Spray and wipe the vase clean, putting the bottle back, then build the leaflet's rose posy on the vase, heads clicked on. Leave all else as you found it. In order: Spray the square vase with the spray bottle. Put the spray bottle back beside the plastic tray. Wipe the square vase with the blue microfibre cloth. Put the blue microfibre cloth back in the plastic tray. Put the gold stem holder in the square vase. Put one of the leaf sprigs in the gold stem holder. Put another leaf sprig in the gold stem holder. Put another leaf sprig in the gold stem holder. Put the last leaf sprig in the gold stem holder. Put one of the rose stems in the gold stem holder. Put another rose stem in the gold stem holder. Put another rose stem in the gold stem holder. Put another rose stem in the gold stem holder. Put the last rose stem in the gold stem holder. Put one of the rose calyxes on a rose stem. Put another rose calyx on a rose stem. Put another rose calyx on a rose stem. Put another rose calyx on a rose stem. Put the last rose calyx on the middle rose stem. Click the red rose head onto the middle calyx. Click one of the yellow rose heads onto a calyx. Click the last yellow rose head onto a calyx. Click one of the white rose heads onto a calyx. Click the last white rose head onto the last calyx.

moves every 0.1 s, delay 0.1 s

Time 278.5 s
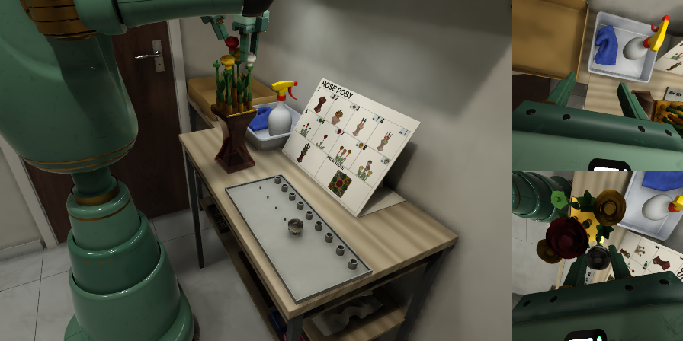C532 R494555497492599508556498583037e497506421 L470559576534593516542500409070e381518578

hold
hold
R500503499
R500497499
hold
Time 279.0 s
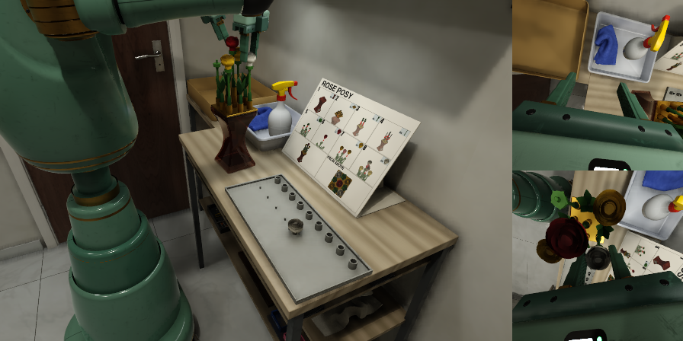C532 R495555497492599507556498583037e497506421 L470559576534593516542500409070e381518578

R500497500
hold
hold
hold
R500502500
R499504500
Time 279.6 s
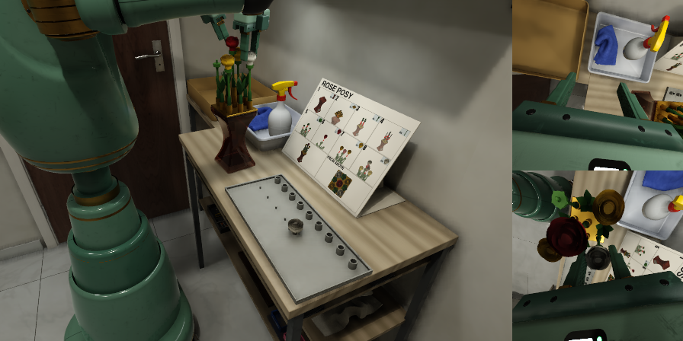C532 R495554497492599507556499583037e497505421 L470559576534593516542500409070e381518578

hold
R499501499500500500514
R500501499500500500510
hold
hold
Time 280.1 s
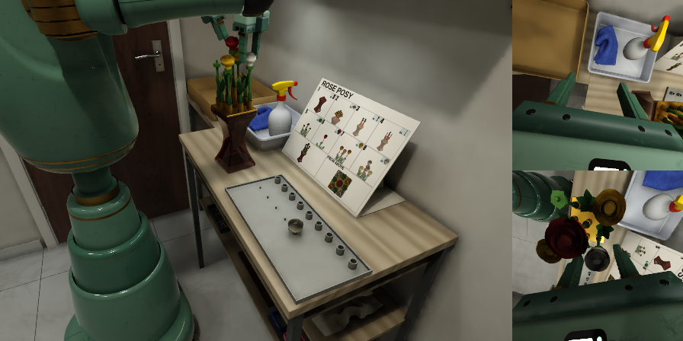C532 R495555497492599507556499583051e497506421 L470559576534593516542500409070e381518578

R499497500
R501486499
R502475498
R503477497
R504486495
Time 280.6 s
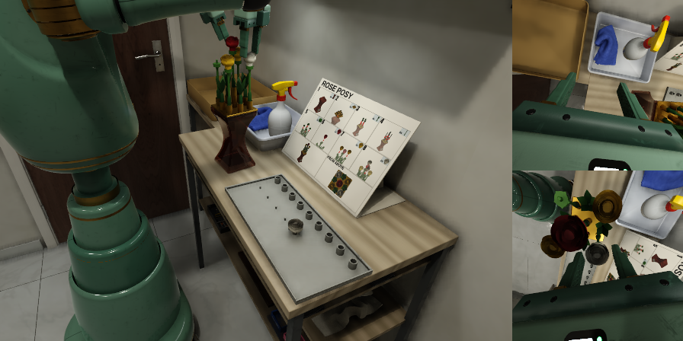C532 R495550497492599507556498583047e497503421 L470559576534593516542500409070e381518578

R511499487
R519510478
R525519469
R527523464
R527526462500501500500
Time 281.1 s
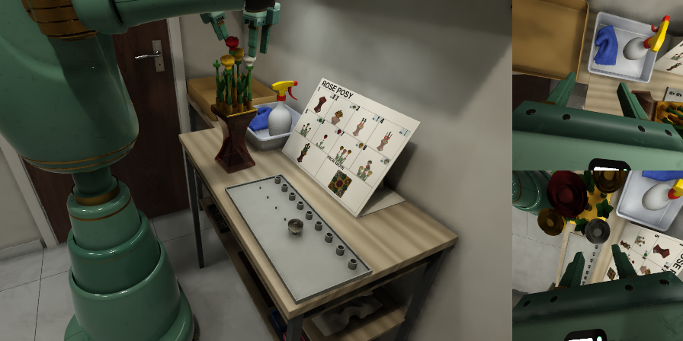C532 R503551488492599507556498583047e499504413 L470559576534593516542500409070e381518578

R526528461500501500504
R524530461
R521531462
R518533461499501500500
R515534461
